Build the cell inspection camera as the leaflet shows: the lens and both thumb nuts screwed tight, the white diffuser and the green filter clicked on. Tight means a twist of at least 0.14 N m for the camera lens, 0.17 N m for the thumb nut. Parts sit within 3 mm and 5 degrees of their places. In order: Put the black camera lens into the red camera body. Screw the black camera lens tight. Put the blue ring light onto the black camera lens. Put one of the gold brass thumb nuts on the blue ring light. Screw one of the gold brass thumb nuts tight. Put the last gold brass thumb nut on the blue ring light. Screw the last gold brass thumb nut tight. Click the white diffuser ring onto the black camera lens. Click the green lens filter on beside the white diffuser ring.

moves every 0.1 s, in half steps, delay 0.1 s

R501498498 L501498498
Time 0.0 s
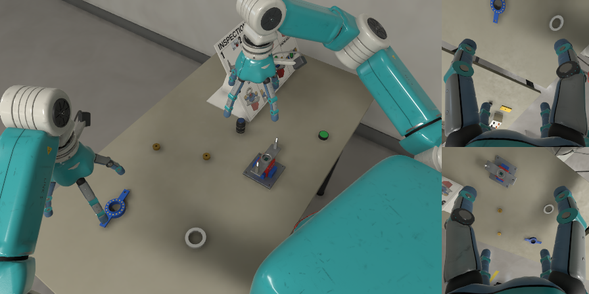C551 R518628390500600500422500438127t500427623i572500623m500572623r428500623e578607413 L436634334500600500578500562126t500573623i573500623m500427623r427500623e434613269

R501496498 L501496498 E490499
E466497
E437494
E418493
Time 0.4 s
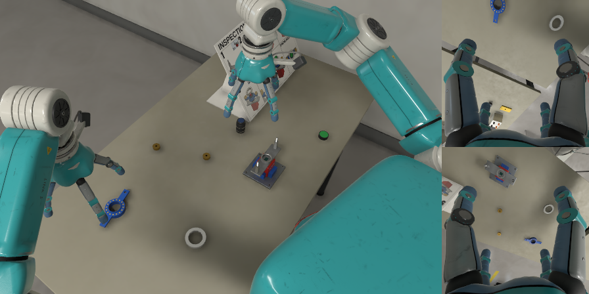C551 R518628390500600500422500438127t500427623i572500623m500572623r428500623e578607413 L436634334500600500578500562126t500573623i573500623m500427623r427500623e435613269

E421493
E445495
hold
hold
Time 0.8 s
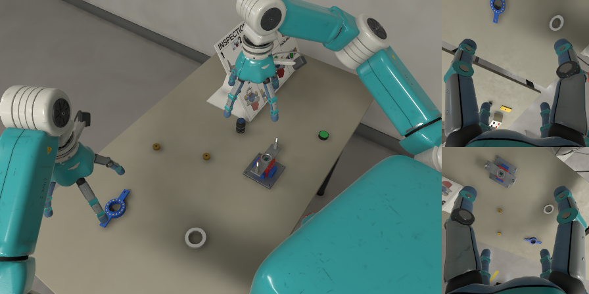C551 R518628390500600500422500438127t500427623i572500623m500572623r428500623e578607413 L436634334500600500578500562126t500573623i573500623m500427623r427500623e434613269

hold
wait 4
Ri504500498r496500498
Ri511500494r489500494
Ri517500490r483500490
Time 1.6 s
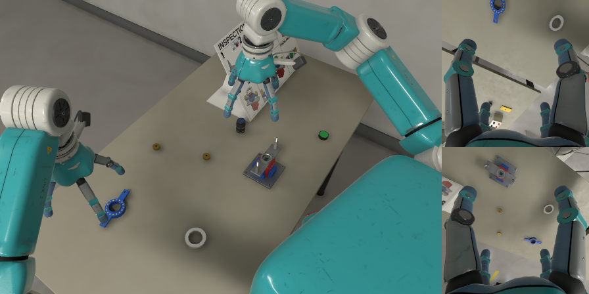C551 R518628390500600500422500438127t500427623i576500622m500572623r424500622e578607413 L436634334500600500578500562126t500573623i573500623m500427623r427500623e434613269

Ri516500491r484500491
Ri512500492r488500492
Ri508500494r492500494
Ri505500496r495500496
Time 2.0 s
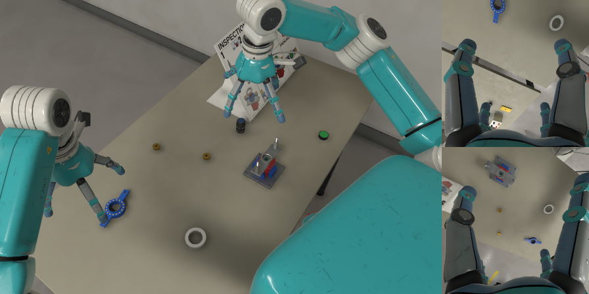C551 R518628390500600500422500438127t500427623i592500612m500572623r408500612e578607413 L436634334500600500578500562126t500573623i573500623m500427623r427500623e434613269

Ri503500497r497500497
R502498500t500503500i504500496m500497500r496500496
R503506508500498500500t500512500m500489500e509498505
R504514519500496500500t500512500m500488500e519494509
R507522527500494500500t500511500m500489500e527494512
